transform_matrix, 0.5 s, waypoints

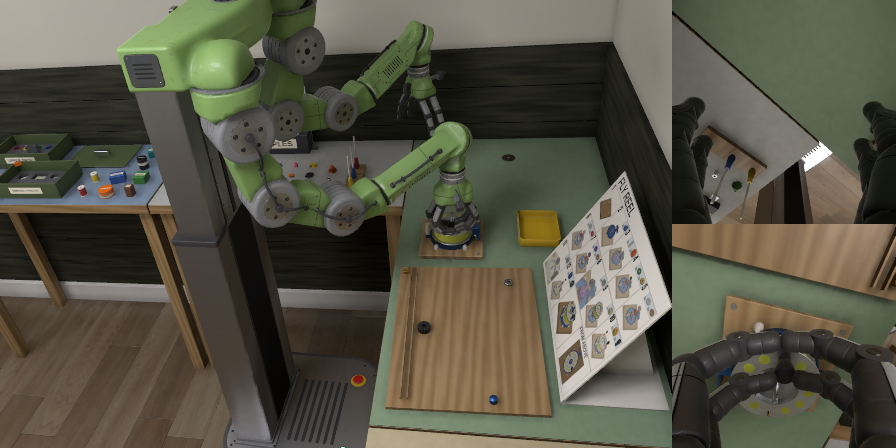R 448 107 79, 0 0 -100, -95 -30 0, 0, tips 19 -9 130, 18 5 130, -18 14 131, -18 -14 131. L 333 485 179, 0 0 -100, 70 -71 0, 126, tips 18 74 147, 18 -74 147, -18 -74 147, -18 74 147. Base. Camera 538 -1178 1041, -24 78 -58, 97 21 -12
right matrix: 0.299 -0.954 -0.004 0.448 -0.954 -0.299 -0.003 0.107 0.002 0.005 -1.000 0.079; gripper: 0.000; thumb: 0.019 -0.009 0.130; index: 0.018 0.005 0.130; middle: -0.018 0.014 0.131; ring: -0.018 -0.014 0.131
left matrix: 0.712 0.703 0.001 0.333 0.703 -0.712 -0.003 0.485 -0.001 0.002 -1.000 0.179; gripper: 0.126; thumb: 0.018 0.074 0.147; index: 0.018 -0.074 0.147; middle: -0.018 -0.074 0.147; ring: -0.018 0.074 0.147
base: 0.000 0.000 0.000

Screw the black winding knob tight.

right matrix: 0.299 -0.954 -0.004 0.448 -0.954 -0.299 -0.004 0.107 0.002 0.005 -1.000 0.079; gripper: 0.026; thumb: 0.019 -0.021 0.131; index: 0.018 0.021 0.130; middle: -0.018 0.020 0.131; ring: -0.018 -0.020 0.130
left matrix: 0.712 0.703 0.000 0.333 0.703 -0.712 -0.002 0.485 -0.002 0.002 -1.000 0.179
